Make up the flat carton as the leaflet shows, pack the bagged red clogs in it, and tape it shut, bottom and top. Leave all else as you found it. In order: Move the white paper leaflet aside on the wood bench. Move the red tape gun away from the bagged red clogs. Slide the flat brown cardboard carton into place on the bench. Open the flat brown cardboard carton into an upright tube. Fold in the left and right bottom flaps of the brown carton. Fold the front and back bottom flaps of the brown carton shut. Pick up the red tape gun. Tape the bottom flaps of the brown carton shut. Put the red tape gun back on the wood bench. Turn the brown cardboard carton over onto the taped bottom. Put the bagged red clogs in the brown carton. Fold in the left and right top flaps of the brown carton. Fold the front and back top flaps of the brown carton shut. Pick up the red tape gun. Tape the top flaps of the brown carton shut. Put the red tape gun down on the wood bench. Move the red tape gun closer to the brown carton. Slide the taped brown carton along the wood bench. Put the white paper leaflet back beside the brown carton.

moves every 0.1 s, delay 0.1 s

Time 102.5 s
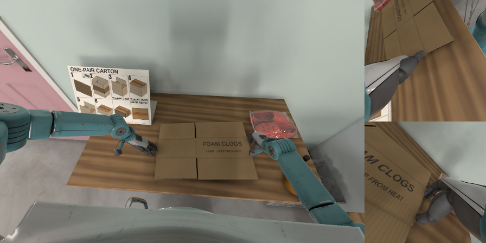C554 R587671335501600499510501599056t512512624i519584625m504584625e591605241 L444670327460591487414458470026t556396575i526359601m502352608e401568296 E504554

R488487501t504498500 Lm504493492
R487487501m500501500 Lm505491489
R487486501 Lm505489487
R488485501t505498501i503500500 Lm506488485
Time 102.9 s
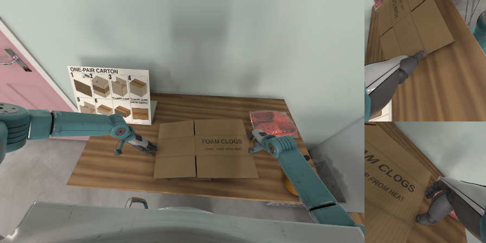C554 R584666336501600500510500599058t510511624i518585625m504584625e592605241 L444670327461591487414458469025t556396575i526359601m502354611e401568296 E504554

R489483500 Lm506488484
R490482500 Li500501500m506488484
R491481500 Li500497496m506487483
R493485501 Lm506487482
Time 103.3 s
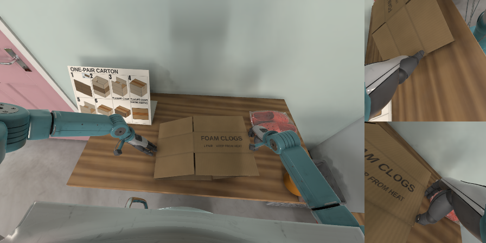C554 R582658336501600500510500599059t510511624i519585625m504585625e593605240 L444670327460591487415458469025t556396575i526361602m503353609e401568296 E504554

R495493500 Lm506488481
Lm506488481
Lm506489482
R496501500 Lm506489483
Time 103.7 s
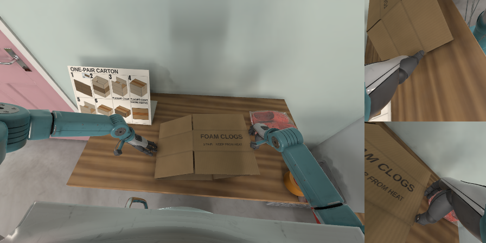C554 R582655336501600500510500599059t511510624i519585625m504585625e593605240 L444671327460591486415458469026t556396575i526359601m504351604e401568296 E504554

R492494500 Li500501500m506489483
R485481500 Li501497496m506487482
R477472500 Lm506486482
R470469500 Lm505487485
